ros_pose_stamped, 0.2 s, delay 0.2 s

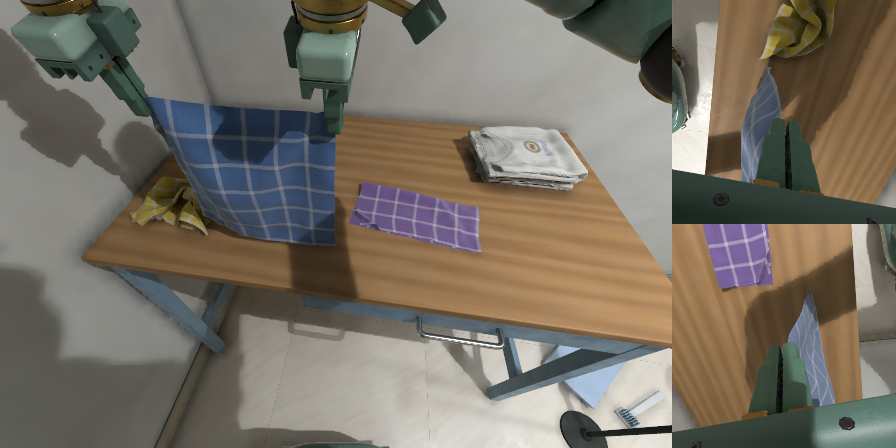R 511 1 1097, 21 -1 -98, -97 15 -21, 2. L 551 271 1100, 21 0 -98, 97 -15 21, 2. Base. Head 0 50. Camera 179 0 1285, 64 0 -77, 0 -100 0
right_pose: {position: {x: 0.5113, y: 0.0013, z: 1.0970}, orientation: {x: -0.647, y: 0.755, z: -0.074, w: 0.075}}
right_gripper: {position: 0.0018}
left_pose: {position: {x: 0.5506, y: 0.2715, z: 1.1003}, orientation: {x: 0.754, y: 0.649, z: 0.079, w: 0.068}}
left_gripper: {position: 0.0017}
base: {forward: 0.0000, left: 0.0000, turn_left: 0.000}
head: {pan: -0.001, tilt: 0.874}

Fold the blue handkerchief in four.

right_gripper: {position: 0.0000}
left_pose: {position: {x: 0.5505, y: 0.2714, z: 1.1004}, orientation: {x: 0.754, y: 0.649, z: 0.079, w: 0.068}}
left_gripper: {position: 0.0000}
base: {forward: -0.0001, left: 0.0000, turn_left: 0.000}
